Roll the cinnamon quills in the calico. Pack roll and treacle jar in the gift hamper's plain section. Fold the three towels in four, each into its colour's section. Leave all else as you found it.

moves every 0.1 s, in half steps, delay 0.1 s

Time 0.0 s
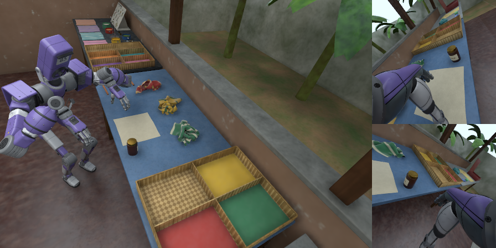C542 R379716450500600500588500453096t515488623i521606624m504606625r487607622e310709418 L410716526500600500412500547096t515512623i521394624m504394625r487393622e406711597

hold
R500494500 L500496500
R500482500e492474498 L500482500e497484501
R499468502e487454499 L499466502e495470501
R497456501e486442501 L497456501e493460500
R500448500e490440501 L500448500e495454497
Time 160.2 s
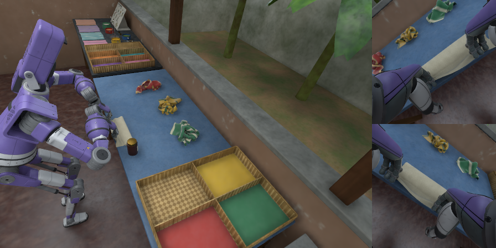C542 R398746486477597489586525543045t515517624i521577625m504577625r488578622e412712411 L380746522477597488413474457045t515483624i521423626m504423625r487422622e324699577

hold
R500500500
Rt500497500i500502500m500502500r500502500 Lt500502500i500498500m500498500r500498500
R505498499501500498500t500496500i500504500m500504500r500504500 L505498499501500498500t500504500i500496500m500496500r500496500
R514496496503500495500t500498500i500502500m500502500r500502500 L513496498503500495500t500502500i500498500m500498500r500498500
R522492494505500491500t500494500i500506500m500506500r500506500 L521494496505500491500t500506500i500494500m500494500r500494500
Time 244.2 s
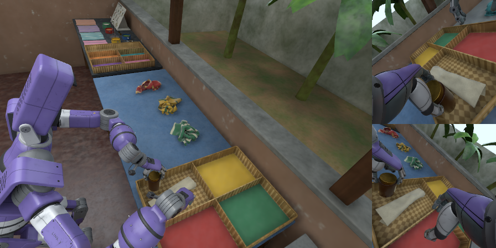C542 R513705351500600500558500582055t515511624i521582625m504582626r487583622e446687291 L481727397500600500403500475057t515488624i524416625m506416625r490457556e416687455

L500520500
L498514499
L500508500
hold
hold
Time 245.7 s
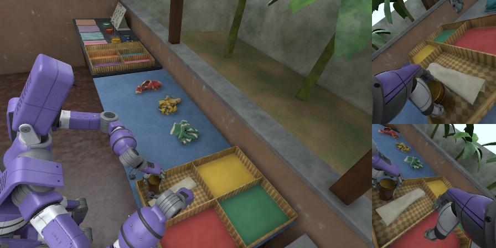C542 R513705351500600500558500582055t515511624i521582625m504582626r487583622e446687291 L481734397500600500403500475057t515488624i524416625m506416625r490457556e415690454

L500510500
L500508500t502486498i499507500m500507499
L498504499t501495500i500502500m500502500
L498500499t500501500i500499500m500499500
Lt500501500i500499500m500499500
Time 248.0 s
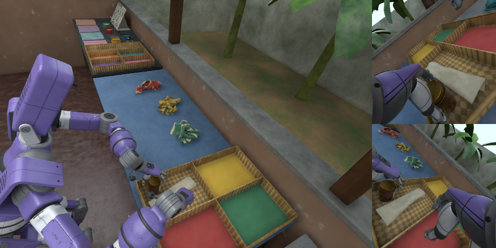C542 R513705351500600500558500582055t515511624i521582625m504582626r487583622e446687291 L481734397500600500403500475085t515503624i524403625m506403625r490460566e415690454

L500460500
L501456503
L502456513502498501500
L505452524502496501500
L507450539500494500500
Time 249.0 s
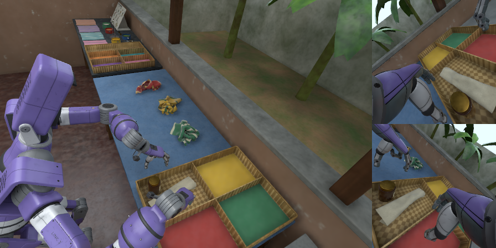C542 R513705351500600500558500582055t515511624i521582625m504582626r487583622e446687291 L484712409500600500405500469086t515504624i524403625m506403625r490460566e415678461

R500500500
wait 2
Lt500501500i499498500m500499500r500500501
Lt500503500i499496500m500497500r500502513
Lt500506499i498495500m499494500r498490539
Lt500507499i498496500m498492500r497454554
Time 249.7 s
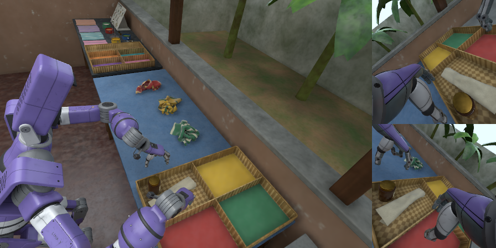C542 R512705351500600500558500582055t515511624i521582625m504582626r487583622e446687291 L484712409500600500405500469088t515505624i523401625m506402625r490461569e415678461

Li498496499m498493500r496436542
Li499497499m499496500r499451518
Lr501472500
Lr501488498
hold
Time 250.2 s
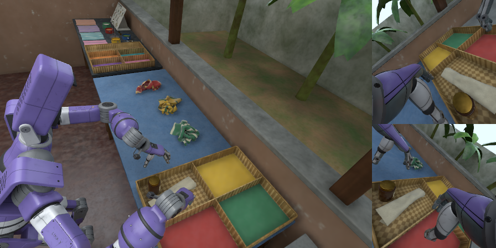C542 R512705351500600500558500582055t515511625i521582625m504582626r487583622e446687291 L484712409500600500405500469096t515512623i521394624m504394625r487398623e415678461

Lr500497499 B501503500
B504508500
B507514500
B510519500
B512524500
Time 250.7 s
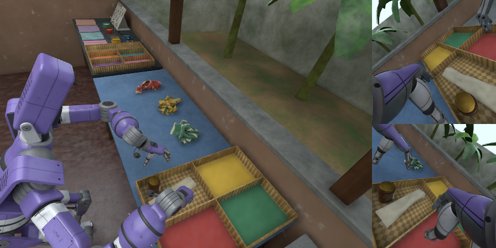C542 R512705355500600501558499582055t515511624i521582625m504582626r487583622e446687297 L484712413500600500405500469096t515512623i521394624m504394625r487393622e415678467

B514528499
B516531499
B517534499
B518536500
B519536500
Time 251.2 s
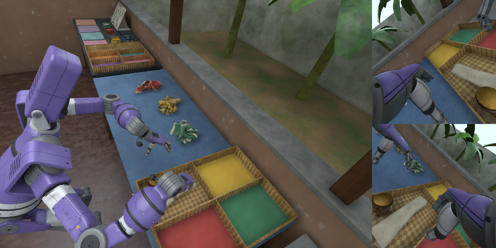C542 R512705371500600500558500582055t515511624i521582625m504582626r487583622e446687311 L484712429500600500405500469096t515512623i521394624m504394625r487393621e415678481

B519537500
B518536499
B517534499
B516531499
B515529500
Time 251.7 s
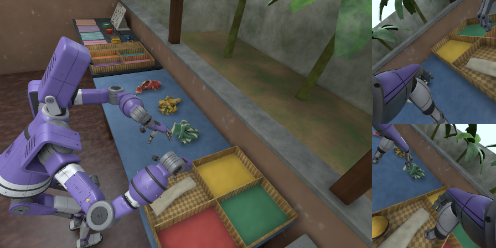C542 R512704394500600500558500581055t515511624i521582625m504582626r487583622e446687337 L484712453500600500405500469096t515512623i521394624m504394625r487393621e415678506

L500500500 B512525500
B510520500
B507514500
B505509500
hold
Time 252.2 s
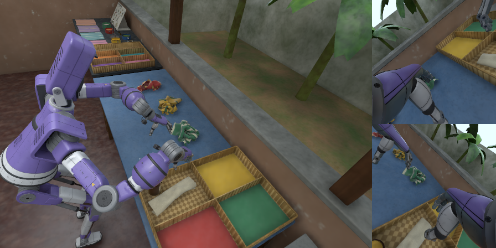C542 R512704406500600500558500581055t515511624i521582625m504582626r487583622e446687347 L484712465500600500405500469096t515512623i521394624m504394625r487393621e415678517

hold
hold
hold
hold
hold
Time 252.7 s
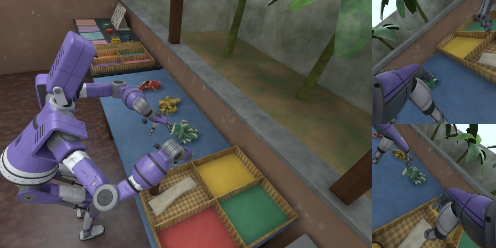C542 R513705407500600500558500581055t515511624i521582625m504582626r487583622e446687347 L484712465500600500405500469096t515512623i521394624m504394625r487393621e415678517

R498500503 L496500507t500498501i500503501m500503500r500503500
R497502510501502498500t500501500r500499500 L492500518501500498500t500495501
R493502519501504498500 L484498535i500504501m500505500r500505500
R491502527504506498500i500499500m500499500 L479498548500502496500t500494501i500506501m500505500r500505500
R487506534505506496500 L473498563500502496500t500495501i500505500m500505500r500505500
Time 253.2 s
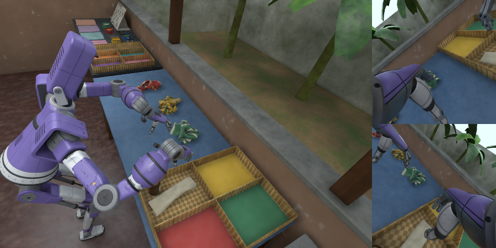C542 R512705409501600501559499581055t515512624i521582625m504582626r487582622e446687348 L482712469501600500405501469096t515509624i521397625m504397625r488397622e413679521

R484508539505508496500t500501500 L467498576501502494500i500505500m500505500r500505500
R483508545505508496500 L464496585503502495500i500504500m500505500r500505500e439502576
R483508548505508496500r500499500 L461496591503504495500t500497500i500504500m500505500r500505500e433498574
R483508548506510494500m500499500 L459496594501502494500t500494499i500504500m500505500r500505500e425498572
R481508549507510495500 L458498596501502494500t500503499i500501500m500501500r500505500
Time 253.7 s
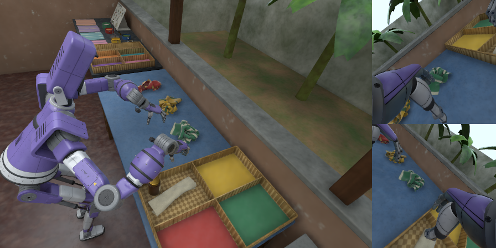C542 R508707420505600505565493576053t515513625i521581625m504581626r487582622e445690349 L474711490507600502404507472082t515502626i521406626m504405625r488405621e400680539

R481508549507510495500i500499500 L460496592502502492500t500496501i500505500m500504500r500505500
R482508550505510496500 L462496589501502494500t500498500i500504500m500504500r500504500
R483508548505508496500 L464498585503502495500t500491500m500505500r500505500
R485506542505508496500m500499500r500499500 L467498580503502495500i500504500m500505500r500505500e420492537
R487506534504506498500t500501500i500499500 L470498568500502496500t500493499i500504500m500505500r500505500
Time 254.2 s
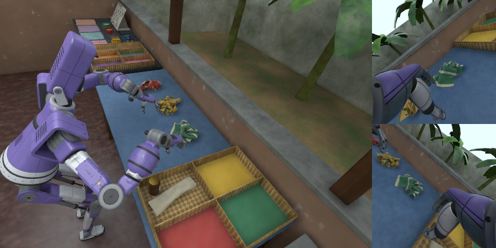C542 R503709434510599510571486569052t515513624i521580625m504581626r487581622e447696354 L463710516514599504405514474069t515495625i521411626m504411625r488413621e373681556

R490504529502506497500t501500500 L474496557500502496500t500492499i500504500m500505500r500505500
R492502521502504497500t501505500i500497500m500498500 L481498540t500498500i500504500m500505500r500505500
R494502515t500501500i500499500m500499500 L489500526501500498500t500496500i500504500m500505500
L495500513i500504500
Ri500501500m500501500 Lt500498500i500501500m500501500
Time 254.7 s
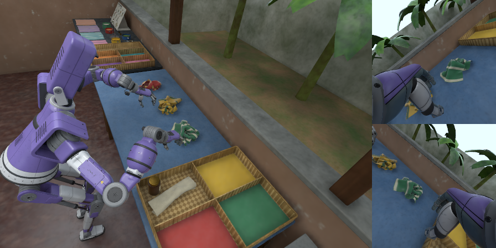C542 R501710440513598511573483566047t515516625i521578625m504579626r487580622e448698357 L458709527517599504405517475056t515489625i521417626m504418625r488420621e363680559

R500498500500502500500 Lt500492499i500504499m500502499
Lt500499500i500501500m500501500
R500500500 Lt500494500i500504500m500503500
Lt500503500i500500501m499500500
hold
R501500498 Li500499500m500499500
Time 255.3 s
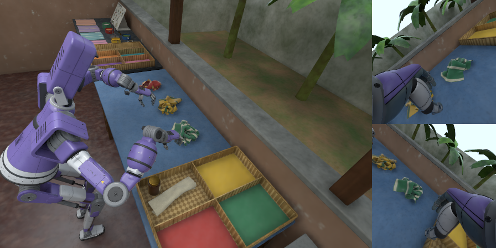C542 R501710440513599511574483565049t515514624i521579625m504580626r487580622e449698357 L457709528517598504405517475045t515482624i521422626m504422625r488420621e363680560

hold
hold
hold
B504500500
B516499500
B532499500
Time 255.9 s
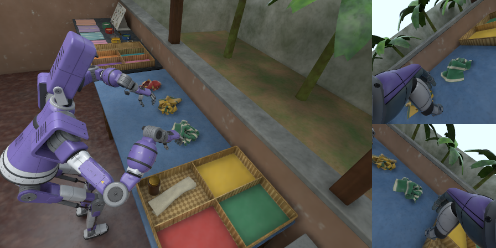C542 R502709440513598511574483565049t515514624i521579625m504580626r487580622e449698357 L458709528517598504405518475050t515486624i521421626m504421625r488420621e363680560

B544499500
B548500500
B540500500
R497498498 B524500500
hold
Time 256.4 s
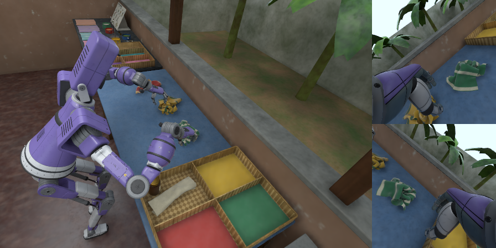C542 R522710450513599511574483565050t515514624i521579625m504580626r487580622e467698366 L478710538516599504405517475050t515486624i521421626m504421625r488420621e381680569

hold
hold
hold
hold
hold
